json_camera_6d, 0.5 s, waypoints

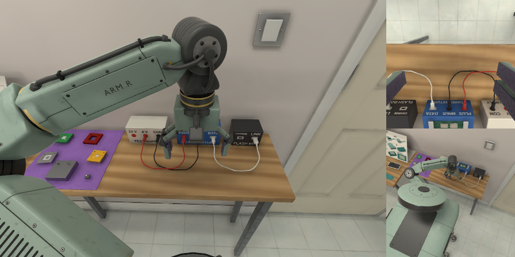R 8 59 429, 0 75 66, -100 -2 3, 120. Base. Head 0 41. Camera 517, 0 -75 -66
{"arm": {"position": [0.008, 0.059, 0.429], "rotation": [-0.033, 0.656, -0.754, -0.999, -0.020, 0.026], "gripper": 0.120}, "base": [0.000, 0.000, 0.000], "head": [0.000, 0.721]}

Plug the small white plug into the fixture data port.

{"done": true}
